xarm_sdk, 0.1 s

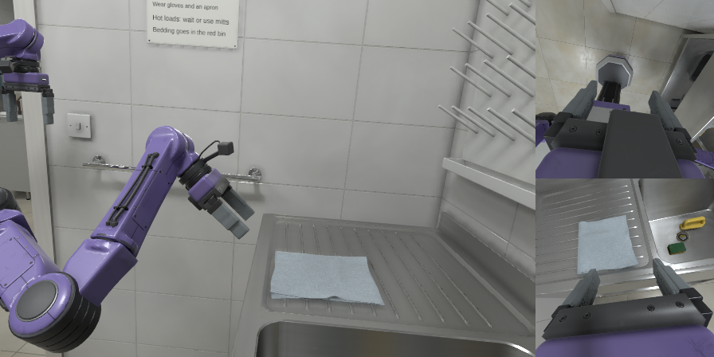R 162 -714 1047, 0 -74 -67, -100 0 0, 94. L 416 -80 1195, 0 0 -100, 0 -100 0, 94. Camera -516 -788 1302, 97 4 -23, 6 -100 7
right.set_servo_cartesian([162.4, -713.7, 1046.5, -180.0, -48.0, -89.8])
right.set_gripper_position(849)
left.set_servo_cartesian([415.9, -79.9, 1194.8, 180.0, 0.0, -0.1])
left.set_gripper_position(850)

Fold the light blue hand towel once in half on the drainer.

finish()
